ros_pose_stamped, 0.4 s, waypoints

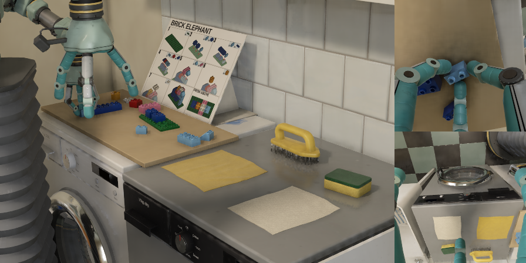R 400 -376 318, 0 0 -100, 0 100 0, 142, tips 0 -82 147, 71 41 147, -71 41 147. L 253 450 37, 0 0 -100, -74 -67 0, 26, tips 0 18 147, 19 -11 146, -19 -11 147. Base. Camera 554 -1562 664, 3 94 -34, 100 -4 -3
right_pose: {position: {x: 0.4001, y: -0.3761, z: 0.3182}, orientation: {x: -0.001, y: -1.000, z: -0.001, w: 0.000}}
right_gripper: {position: 0.1421}
right_thumb: {thumb_x: 0.0000, thumb_y: -0.0818, thumb_z: 0.1467}
right_index: {index_x: 0.0707, index_y: 0.0407, index_z: 0.1467}
right_middle: {middle_x: -0.0707, middle_y: 0.0407, middle_z: 0.1467}
left_pose: {position: {x: 0.2527, y: 0.4501, z: 0.0373}, orientation: {x: -0.915, y: 0.404, z: -0.002, w: 0.001}}
left_gripper: {position: 0.0255}
left_thumb: {thumb_x: 0.0000, thumb_y: 0.0185, thumb_z: 0.1469}
left_index: {index_x: 0.0188, index_y: -0.0111, index_z: 0.1464}
left_middle: {middle_x: -0.0190, middle_y: -0.0110, middle_z: 0.1466}
base: {forward: 0.0000, left: 0.0000, turn_left: 0.000}

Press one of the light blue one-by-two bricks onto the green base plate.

right_pose: {position: {x: 0.4003, y: -0.3761, z: 0.3182}, orientation: {x: -0.001, y: -1.000, z: -0.001, w: 0.001}}
left_gripper: {position: 0.0000}
left_thumb: {thumb_x: 0.0000, thumb_y: 0.0089, thumb_z: 0.1470}
left_index: {index_x: 0.0126, index_y: -0.0068, index_z: 0.1465}
left_middle: {middle_x: -0.0128, middle_y: -0.0067, middle_z: 0.1467}
base: {forward: 0.0000, left: -0.0001, turn_left: 0.000}
